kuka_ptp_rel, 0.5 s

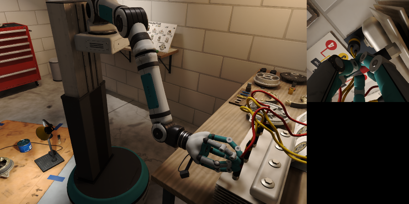R joints 42 86 64 -24 -63 -78, 733 -493 159, 93 -36 2, 36 93 1, 19, tips 0 -5 144, 9 -5 149, 12 22 144, -11 20 145, -9 -3 145. Torso joints 891. Base. Camera 628 -977 586, -25 84 -48, 96 29 2

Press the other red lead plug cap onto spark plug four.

PTP_REL {A1 0.02, A2 0.02, A3 -0.12, A4 -0.05, A5 0.10, A6 0.06}
GRIP(27.4)
SET_thumb({thumb_x 0.0, thumb_y -20.8, thumb_z 9.9})
SET_index({index_x 31.8, index_y -12.0, index_z 19.1})
SET_middle({middle_x 14.7, middle_y 24.9, middle_z 12.4})
SET_ring({ring_x -14.3, ring_y 25.0, ring_z 13.5})
SET_little({little_x -27.2, little_y -8.7, little_z 16.0})
